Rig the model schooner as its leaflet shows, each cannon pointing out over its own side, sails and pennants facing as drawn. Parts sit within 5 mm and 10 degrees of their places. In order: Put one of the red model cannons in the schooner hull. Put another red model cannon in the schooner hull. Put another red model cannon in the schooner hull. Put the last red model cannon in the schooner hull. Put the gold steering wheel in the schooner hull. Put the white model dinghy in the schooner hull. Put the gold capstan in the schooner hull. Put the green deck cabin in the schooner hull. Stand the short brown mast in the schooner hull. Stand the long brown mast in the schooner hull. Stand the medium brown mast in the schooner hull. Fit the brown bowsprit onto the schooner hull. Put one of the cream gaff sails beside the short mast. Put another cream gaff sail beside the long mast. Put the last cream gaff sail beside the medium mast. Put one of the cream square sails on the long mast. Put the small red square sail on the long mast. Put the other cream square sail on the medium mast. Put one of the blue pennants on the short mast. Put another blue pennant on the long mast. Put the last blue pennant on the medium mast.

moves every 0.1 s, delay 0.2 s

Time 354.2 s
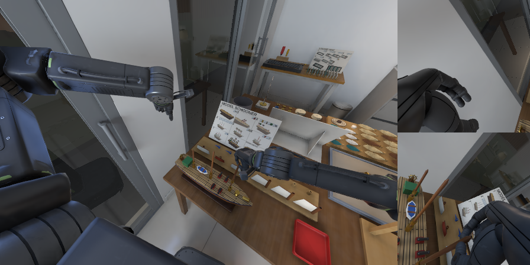C544 R539616322498600507475493597000t515529590i516545591m506537554r492535549l482534544e611564258 L471579356504600507537505407026t512479604i519441606m506441605r492466555l482467550e407521305

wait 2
R501500499
R501502498
R501504498
R501506498
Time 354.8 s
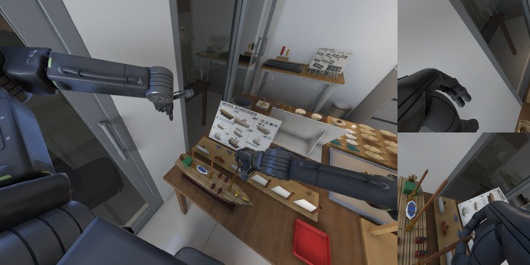C544 R540616322498600507475493597000t515529590i516545591m506537554r492535549l482534544e612564258 L471579356504600507537505407026t512479604i519441606m506441605r492466555l482467550e407521305

R501507498
R501507498
R501507498
R500506498
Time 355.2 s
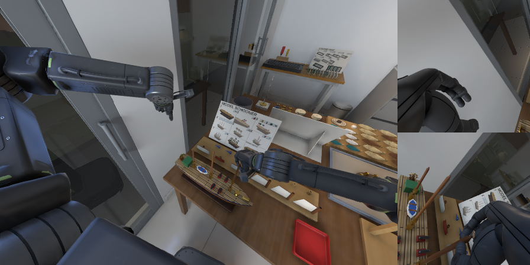C544 R540618322498600507475493597000t515529590i516545591m506537554r492535549l482534544e612565258 L471579356504600507537505407026t512479604i519441606m506441605r492466555l482467550e407521305

R500507498
R499506498
R498506498
R498506498
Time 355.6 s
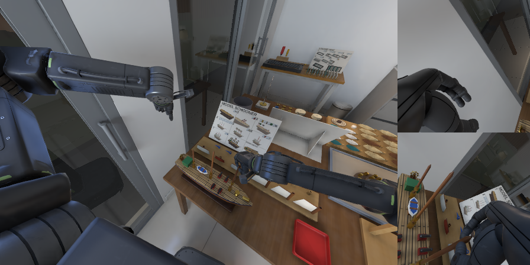C544 R540621322498600507475493597000t515529590i516545591m506537554r492535549l482534544e611567258 L471579356504600507537505407026t512479604i519441606m506441605r492466555l482467550e407521305

R498506498
R499506498
R500506498
R500506498
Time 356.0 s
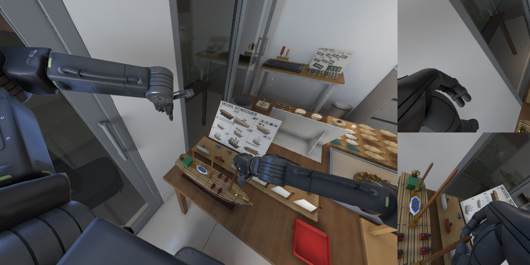C544 R539623322498600507475493597000t515529590i516545591m506537554r492535549l482534544e611568258 L471579356504600507537505407026t512479604i519441606m506441605r492466555l482467550e407521305

R501506499
R500506499
R500505499
hold
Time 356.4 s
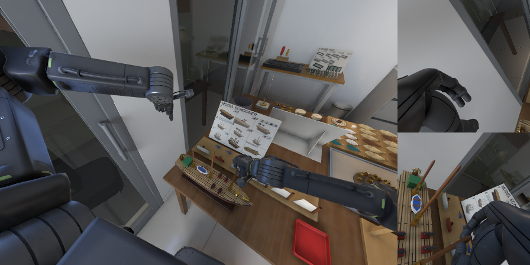C544 R539626321498600507475493597000t515529590i516545591m506537554r492535549l482534544e611570258 L471579356504600507537505407026t512479604i519441606m506441605r492466555l482467550e407521305

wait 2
Rt501503499r500501500
Rt500501500i500499500r500501500
Rt500499500i500501500r500499500
Rt500499500r500499500
Rt500498500i500502500
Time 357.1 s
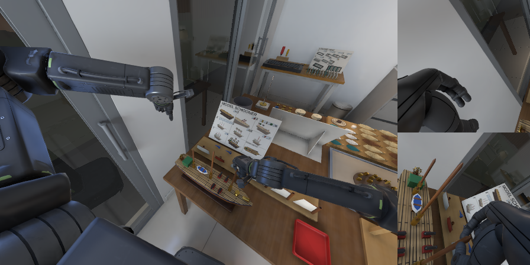C544 R539627321498600507475493597000t515528590i516545592m506537554r492535549l482534544e611571258 L471579356504600507537505407026t512479604i519441606m506441605r492466555l482467550e407521305

Rt500497500i500503500
Rt500494500i499508500m500500501r500500501l500500501
Rt499492500i498511500m500500504r500500502l500499503
Rt499495500m500500505
Rt500499501m500500505r500500503l500500503
Rm500500504r500500503
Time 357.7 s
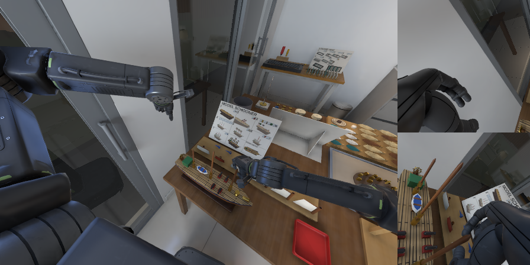C544 R539627321498600507475493597011t515522590i515554592m506537556r492534550l482534545e610571257 L471579356504600507537505407026t512479604i519441606m506441605r492466555l482467550e407521305

Rr500500503
R500498499m499500502l501500501
R500491498r500500502
R500483498500500499500m500500501
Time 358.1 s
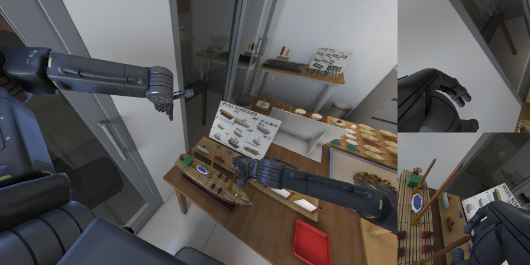C544 R539627321498600507475493597015t514520591i514558592m506537561r492534553l481534548e611571257 L471579356504600507537505407026t512479604i519441606m506441605r492466555l482467550e407521305

R503479500l500500501e501484503
R509480503500501497500
R522484510501502494500
R535488517502503490500l500499501
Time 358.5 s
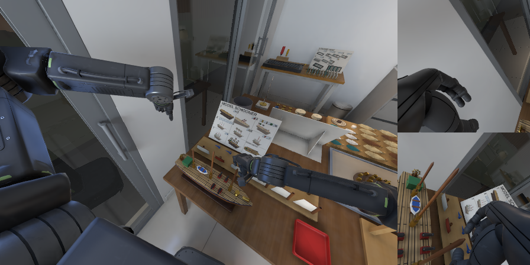C544 R539622321499600507475493597015t514521591i514559592m505537562r492534555l482533549e611568258 L471579356504600507537505407026t512479604i519441606m506441605r492466555l482467550e407521305

R546494523503504486500
R551501526503504484500
R554508527503505484500
R555514527503505484500e499497502
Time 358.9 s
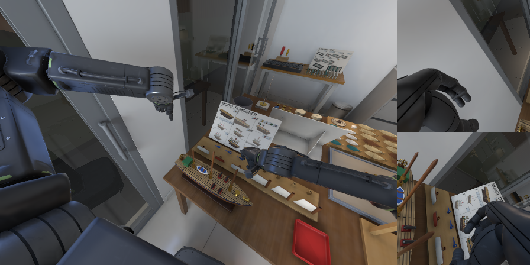C544 R550618327509599508478494597015t514521591i514559592m505537562r492534555l482533550e613563257 L471579356504600507537505407026t512479604i519441606m506441605r492466555l482467550e407521305

R555519528503505484500
R554522528503504484500
R553525529503505484500
R552528528503504485500
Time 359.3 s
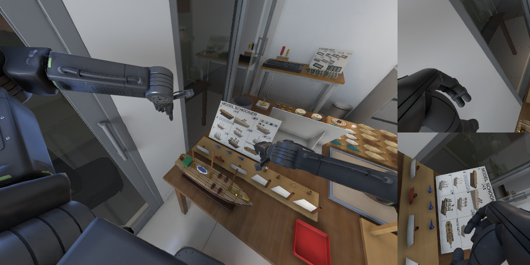C544 R569622337527596510482495598015t514521591i514559592m505537563r492534555l482533550e613562257 L471578356504600508537505407026t512479604i519441606m506441605r492466555l482467550e407520305

R551532527503504485500
R549536525503504486500
R547540523503504486500e481522516
R544541523503504486500
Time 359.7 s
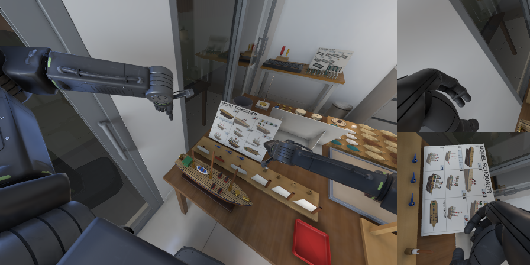C544 R588631347544589511486495599015t514521591i514559592m505537563r492534555l482533550e610566259 L471578356504600508537505407026t512479604i519441606m506441605r492466555l482467550e407520304

R541542521503504486500
R536542519503503487500
R527538513503502490500
R518531508502501493500
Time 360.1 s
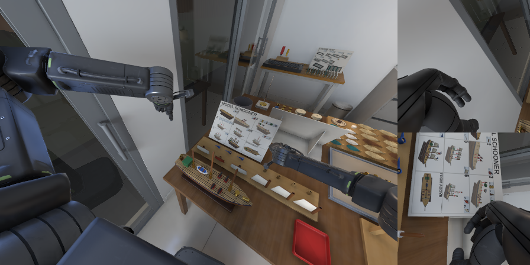C544 R604645355558581510490495599015t514521591i514559592m505537563r492534555l482533550e603574265 L471579356504600508537506407026t512479604i519441606m506441605r492466555l482467550e407521304

R509519503
R503509501501500498500
hold
hold
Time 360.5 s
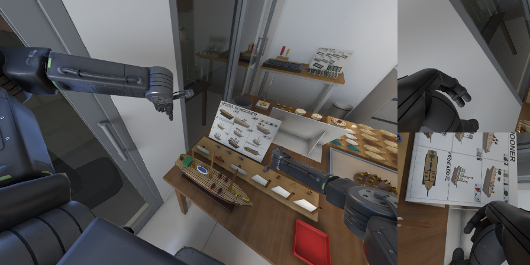C544 R612656359566574510492494599015t514521591i514559592m505537563r492534555l482533550e595583269 L471579356504600507537505407026t512479604i519441606m506441605r492466555l482467550e407520304

hold
R492507498500500501500
R485514498
R482521498
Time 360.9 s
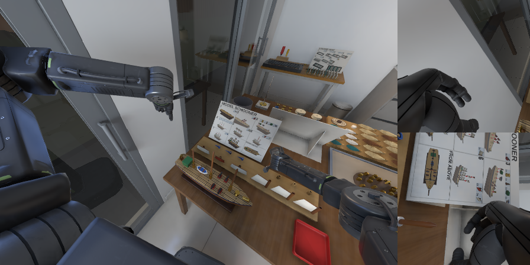C544 R612657360567574511492493599015t514521591i514559592m505537563r492534555l482533550e594584269 L471579356504600507537505407026t512479604i519441606m506441605r492466555l482467550e407521304

R484523498499500501500
R490523498
R494521498
R497513498
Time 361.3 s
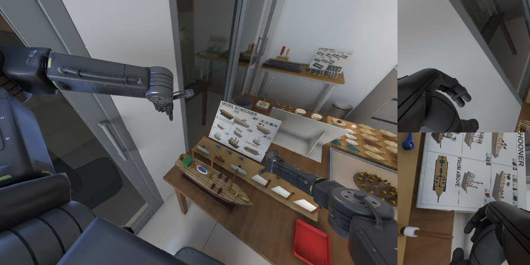C544 R608662360566575510492493599015t514521591i514559592m505537563r492534555l482533550e589588270 L471579356504600507537505407026t512479604i519441606m506441605r492466555l482467550e407521304

hold
R500501498
hold
hold
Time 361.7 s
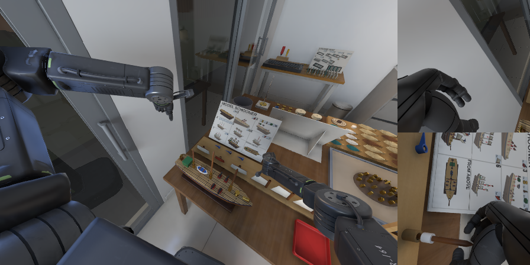C544 R606668359565575510492494600015t514521591i514559592m505537563r492534555l482533550e584592271 L471579356504600507537505407026t512479604i519441606m506441605r492466555l482467550e407521304

R500499498
Rt500505500i501495500
hold
R501499497i501495500
Ri500495500
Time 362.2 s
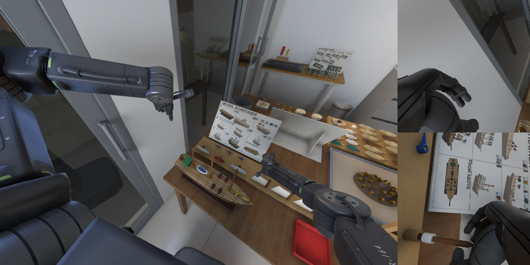C544 R606669359565575510492494599014t514521591i514558592m505537563r492534555l482533550e584592271 L471579356504600507537505407026t512479604i519441606m506441605r492466555l482467550e407521304

Rt500501499i500495500
Rt500502499i500495500
Rt500503500i501495500
Rt500503500i501495500
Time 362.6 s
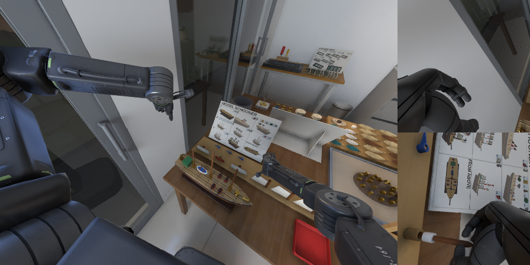C544 R606669359565575510492494599006t514526591i515551592m505537563r492534555l482533550e584592271 L471579356504600507537505407026t512479604i519441606m506441605r492466555l482467550e407521304

Rt500503500i501495499
Rt500504500
Rt500501499i500498499
Rt500502498i500498498m500500498r500500498l501500498
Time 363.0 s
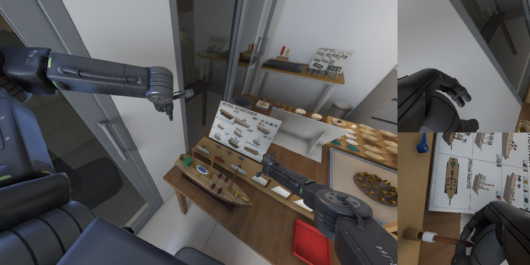C544 R606669359565575510492494600000t514528591i516545592m505537563r492534555l482533550e584592271 L471579356504600507537505407026t512479604i519441606m506441605r492466555l482467550e407521304

Ri500497498m500500497
Rt501504498i501496498r500500498l501500498
Rm500500497r500500498l500500498
Rt500503499r500500498
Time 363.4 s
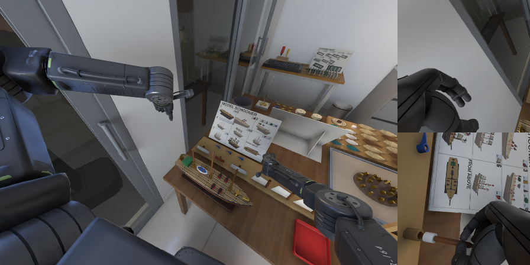C544 R606669359565575510492494599000t514529590i516545592m506537561r492534554l482533549e584592271 L471579356504600507537505407026t512479604i519441606m506441605r492466555l482467550e407521304

Ri500497499m500500498r500500498
Rl500501499
hold
hold
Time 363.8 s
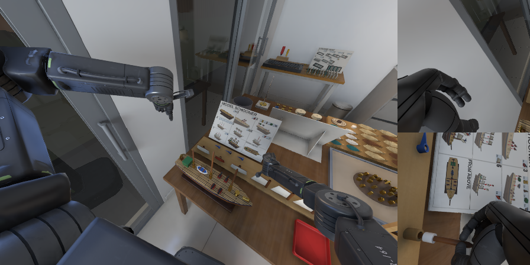C544 R606669359565575510492494599000t515528590i516544592m506537558r492534552l482533547e584592271 L471579356504600507537505407026t512479604i519441606m506441605r492466555l482467550e407521304

hold
hold
R500498498
hold
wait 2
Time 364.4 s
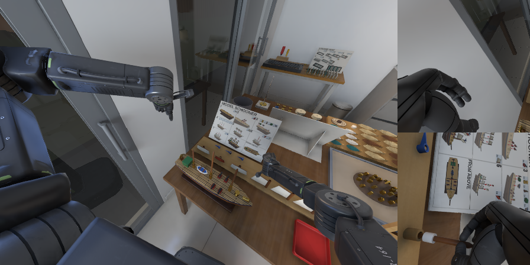C544 R606669359565575510492494599000t515528590i516544592m506537557r492534551l482534546e584592271 L471579356504600507537505407026t512479604i519441606m506441605r492466555l482467550e407521304

R500499498
Rt500501500i500499500
Rt500499500i500501500
Rt500498500i500502500
Rt500497500i500503500
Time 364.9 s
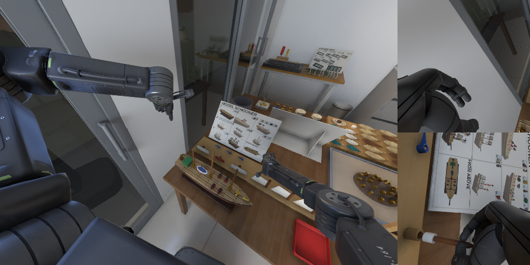C544 R606668359565575510492494599000t515528591i516544593m506537557r492534551l482534546e585592271 L471579356504600507537505407026t512479604i519441606m506441605r492466555l482467550e407521304

Rt500497500i499504500m500500501
Rt500494500i499509499m500500503r500500502l500500501
Rt500497500m500499503
Rt500499500m500500503l500500502
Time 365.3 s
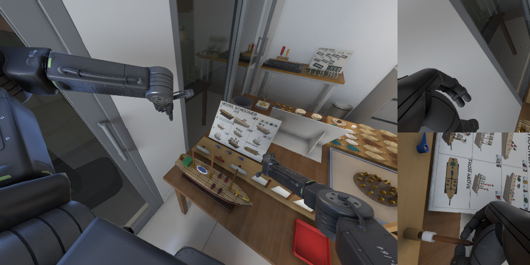C544 R606668359565575510492494599005t514525591i515548592m506537558r492534551l482534546e585592271 L471579356504600507537505407026t512479604i519441606m506441605r492466555l482467550e407521304

Rt500501500r500500502
Rm500501502
Rr500500502l500500501
hold
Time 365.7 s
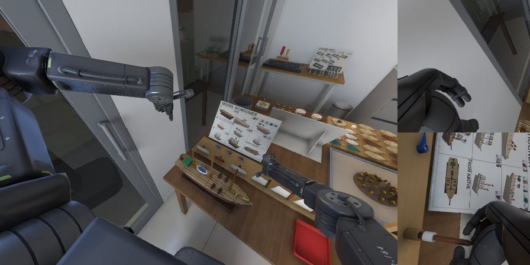C544 R606668359565575510492494599010t514523591i515555591m506536561r492534554l482533548e585592271 L471579356504600507537505407026t512479604i519441606m506441605r492466555l482467550e407521304

R502499499l500500501
R505499499l501499501
hold
hold
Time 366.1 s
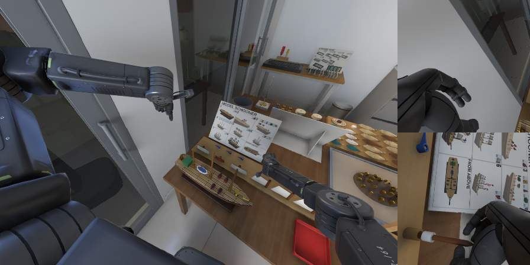C544 R606668359565575510492494600010t514523590i515555591m506537562r492534555l482533549e585592271 L471579356504600507537505407026t512479604i519441606m506441605r492466555l482467550e407521304

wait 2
Rt500505500i500495500
R499499499
Ri500495500
Ri500495500
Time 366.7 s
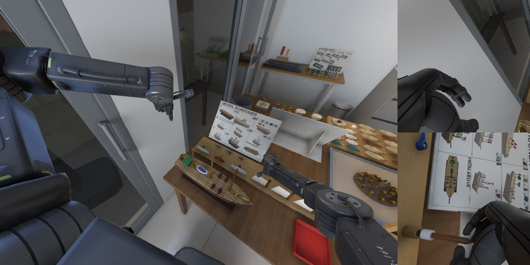C544 R607668359565575510492494599009t514524591i515554592m506537562r492534555l483533550e584592271 L471579356504600507537505407026t512479604i519441606m506441605r492466555l482467550e407521304

Rt500501500i500495500
Rt500501500i501495500
Rt500503500i501495500
Rt500504500
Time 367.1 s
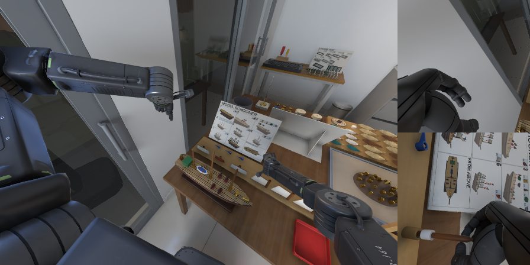C544 R607669359565575510492494599001t514529591i515548592m506537562r492534555l483533550e584592271 L471579356504600507537505407026t512479604i519441606m506441605r492466555l482467550e407521304

Rt500504500
Rt500504500
Rt500505500
Rt500501499i500498499
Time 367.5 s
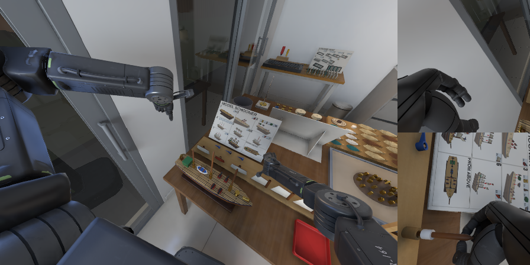C544 R607669359565575510492494599000t514532591i516543592m506537562r492534555l483533550e584592271 L471579356504600507537505407026t512479604i519441606m506441605r492466555l482467550e407521304

Rt501503498i501496498m500500498r500500498l500501499
Rt501502498m500500497l500500498
Ri500497498r500500497l500500498
Rm500500497l500500498
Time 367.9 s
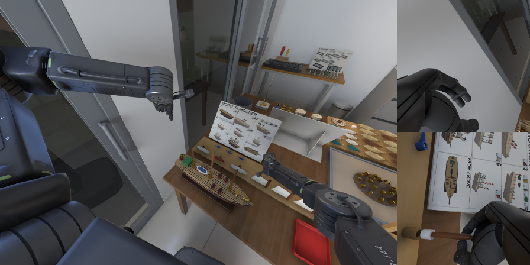C544 R607669359565575510492494599000t514533591i516543592m506537562r492534555l482533550e584592271 L471579356504600507537505407026t512479604i519441606m506441605r492466555l482467550e407521304

hold
Rr500501499l500501499
hold
hold
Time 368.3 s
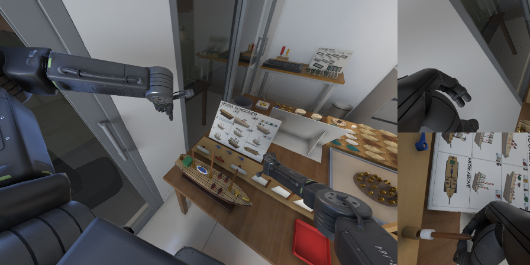C544 R607669359565575510492494599000t514533591i516542592m506537558r492535552l482534547e584592271 L471579356504600507537505407026t512479604i519441606m506441605r492466555l482467550e407521304

Rt500501499i500499499
Rt500497500i499505500m500500501r499500501l500500501
Rt500492500i499511500m500499503r499500502
Rt500490501i498512500m499500504l500500501
Rt500493500i499508500m499499503r500500502l500500501
Rm500500502l500500501
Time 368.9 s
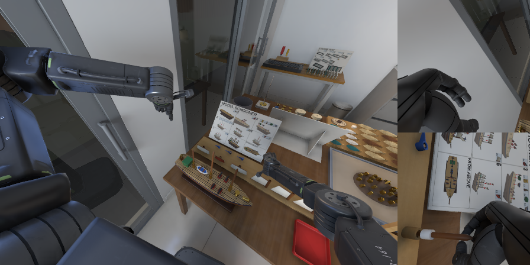C544 R607669359565575510492494599002t514528591i515550591m506536560r491535553l482534548e584592271 L471579356504600507537505407026t512479604i519441606m506441605r492466555l482467550e407521304

Rl500500501
Rr500500501
hold
Rr500499501
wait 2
R499499497
R498499495l500499501
R497499494
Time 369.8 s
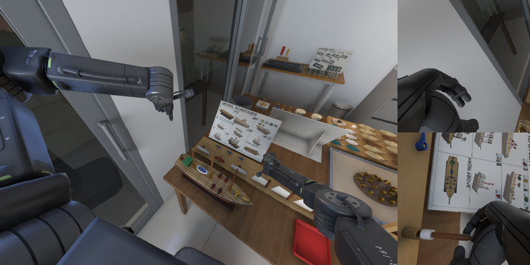C544 R607669359565575510492494599010t514523590i514555592m506536562r491534555l482534549e584592271 L471579356504600507537505407026t512479604i519441606m506441605r492466555l482467550e407521304

hold
Rl501500500
hold
hold
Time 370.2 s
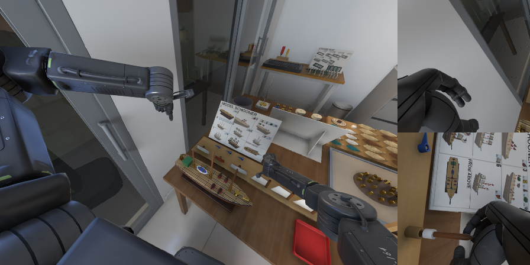C544 R606669358565575510492494599010t514523590i514555592m505537563r491534555l481533550e586592270 L471579356504600507537505407026t512479604i519441606m506441605r492466555l482467550e407521304

R497498498e498497503
R495498498
R495498498m499500499
hold
hold
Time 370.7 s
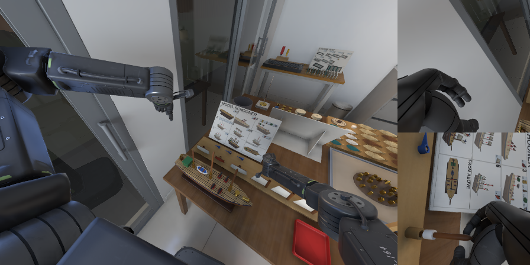C544 R605668358565575510492494600010t514523590i514555592m505537563r491534555l482533550e586591270 L471579356504600507537505407026t512479604i519441606m506441605r492466555l482467550e407521304

hold
hold
R500500499t500503500i500497500
Rt500505500i500495500m501500501
R500500499
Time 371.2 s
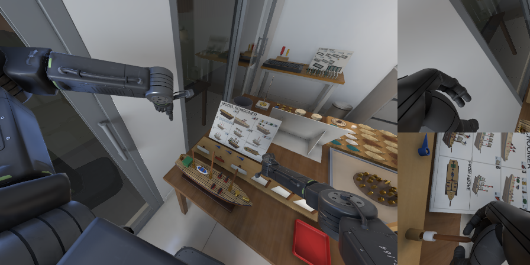C544 R605668358565575510492494600010t514523590i515555592m505537561r491534555l482533550e586591271 L471579356504600507537505407026t512479604i519441606m506441605r492466555l482467550e407521304

Ri500495500
Ri500495500m500500501
Rt500501500i501495500
Rt500502500i500500499
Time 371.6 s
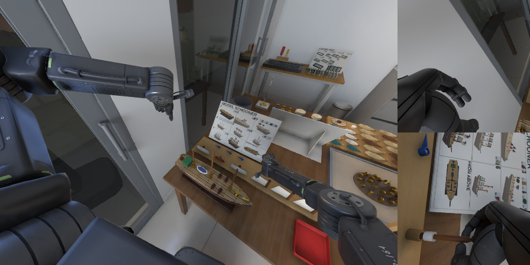C544 R605668358565575510492494600002t514528591i515550592m506536561r491534555l482533550e586591271 L471579356504600507537505407026t512479604i519441606m506441605r492466555l482467550e407521305

Rt500504500i500501499
Rt500504500
Rt500500499i500498499
Rt501501498i501496499m500500499r500500498l500500499
Rm500500497l500500498
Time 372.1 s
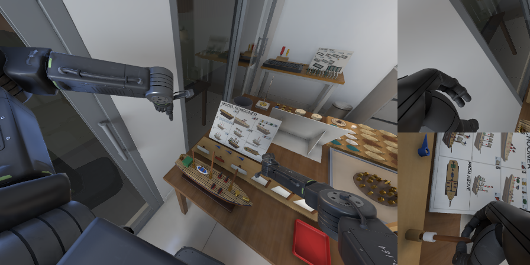C544 R605668358565575510492494600000t514531591i515549591m505537562r491534555l482533550e586591271 L471579356504600507537505407026t512479604i519441606m506441605r492466555l482467550e407521305

R501500499501500498500t500502499r500500497
R500500498501500496500t500503499m500500497l500500498
R500499498501501492500r500500498
R500499499501501490500m500500498r500501498l500501498
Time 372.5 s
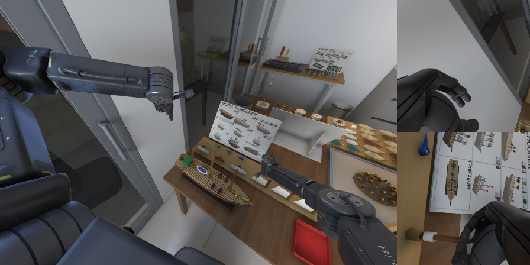C544 R605668358566574510492494599000t514530590i516547591m505537559r492534553l482533548e585591271 L471579356504600507537505407026t512479604i519441606m506441605r492466555l482467550e407521304

R499499499501501488500
R499499499501501487500t501502499
R499500498501501487500
R500500498501501489500
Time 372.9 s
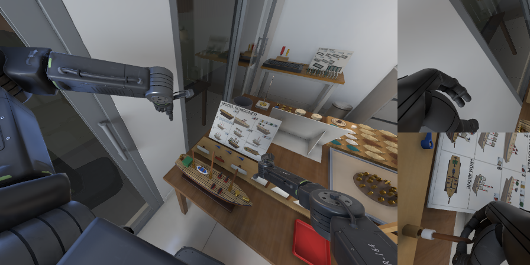C544 R605668358574566510492494599000t514530590i516547591m505537557r492534551l482534546e582593271 L471579356504600507537505407026t512479604i519441606m506441605r492466555l482467550e407521304

R500500498501500491500i500498499
R500499499501500494500
R500499498500500496500
hold
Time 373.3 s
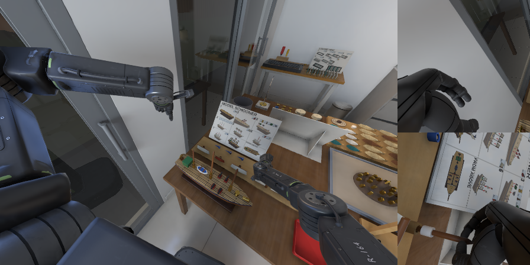C544 R605668358582556510492494599000t515530590i516547591m505537557r492535551l482534546e576595272 L471579356504600507537505407026t512479604i519441606m506441605r492466555l482467550e407521304

R500499498500500499500
hold
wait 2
R500496498
R500493498
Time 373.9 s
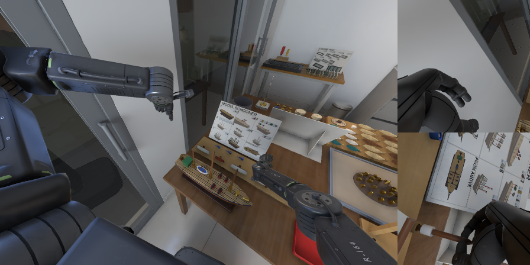C544 R605668358584554510492494599000t515530590i516547591m505537557r492535551l482534546e575596273 L471579356504600507537505407026t512479604i519441606m506441605r492466555l482467550e407521304

R500490498
R500490498
R501493498
hold
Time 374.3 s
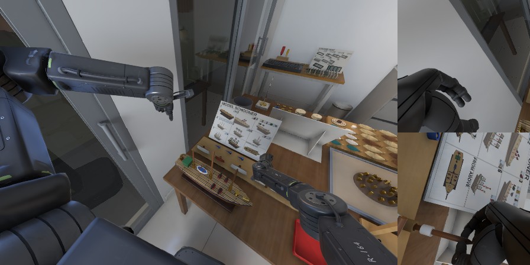C544 R605666358584554510492494599000t515530590i516547591m505537557r492535551l482534546e577595272 L471579356504600507537505407026t512479604i519441606m506441605r492466555l482467550e407521304

hold
hold
R500489499
R499479498
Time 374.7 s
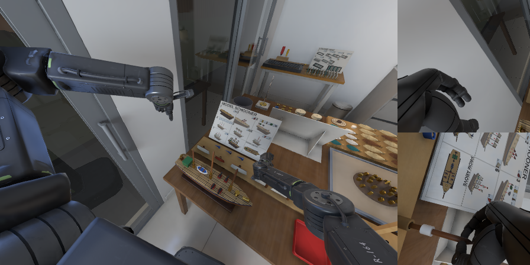C544 R605665358584554510492494599000t515530590i516547591m505537557r492535551l482534546e579594272 L471579356504600507537505407026t512479604i519441606m506441605r492466555l482467550e407521304

R498469494500503503500e527477499
R496464489499506506500e531472497
R494459482499510511500e534470495
R492457476498514514500e534470490
